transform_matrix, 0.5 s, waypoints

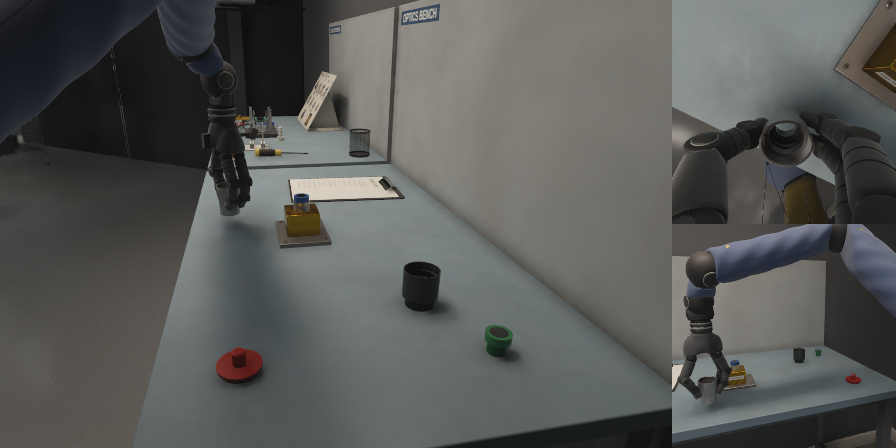R 712 -443 915, 0 0 -100, -64 -77 -1, 37, tips 0 -30 176, 15 29 177, -15 31 177. Base. Camera -209 -893 1244, 91 19 -37, 21 -98 1
matrix: 0.765 -0.644 0.005 0.712 -0.644 -0.765 0.002 -0.443 0.002 -0.005 -1.000 0.915; gripper: 0.037; thumb: 0.000 -0.030 0.176; index: 0.015 0.029 0.177; middle: -0.015 0.031 0.177
base: 0.000 0.000 0.000

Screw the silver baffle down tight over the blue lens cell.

matrix: 0.956 -0.294 0.001 0.698 -0.294 -0.956 -0.002 -0.535 0.001 0.002 -1.000 0.989; gripper: 0.022; thumb: 0.000 -0.012 0.170; index: 0.015 0.015 0.174; middle: -0.015 0.016 0.174
